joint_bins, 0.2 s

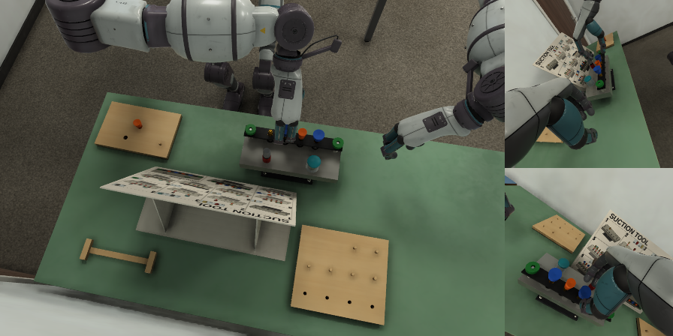R joints 140 4 -90 105 68 -95 100, 623 252 963, -2 -1 -100, 100 0 -2, 38, tips 21 29 153, 33 87 155, 9 87 154. L joints -21 94 66 95 124 -78 -58, 631 542 956, 0 0 -100, -42 91 0, 29, tips 21 -33 153, 33 -82 155, 9 -83 154. Torso joints 277. Base. Camera 1054 271 1772, -35 -10 -93, -19 98 -3

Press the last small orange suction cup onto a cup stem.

131 135 128 136 128 128 129 81 128 128 128 128 128 128 128 128 128 128 128 128 128 128 128 128 62 128 128 128 128 128 128 128 128 128 127 128 128 128
